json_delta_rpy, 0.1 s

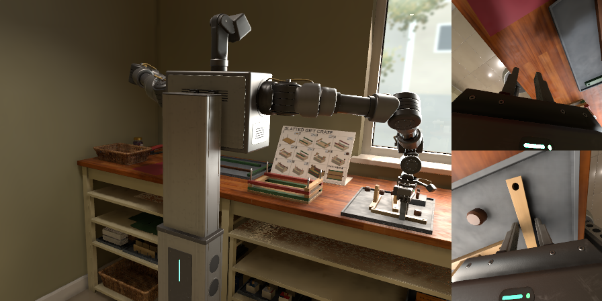R 423 -632 20, 0 0 -100, -100 8 0, 34. L 434 455 211, 0 0 -100, 70 -71 0, 33. Base. Camera -1060 -709 515, 84 51 -19, 52 -85 3

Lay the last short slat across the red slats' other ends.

{"right": {"grip": 0.00}}
